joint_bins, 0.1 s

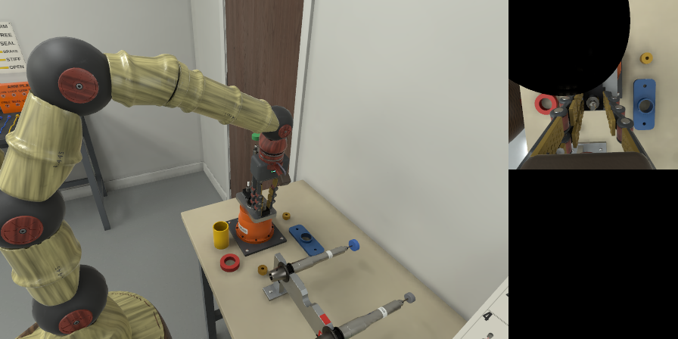R joints -2 -3 25 95 11 62 -86, 537 61 974, 2 16 -99, 99 -12 0, 29. Torso joints 55. Camera 130 -501 1506, 47 72 -51, 84 -54 2

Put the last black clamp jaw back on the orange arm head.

128 128 128 128 128 128 128 134 128
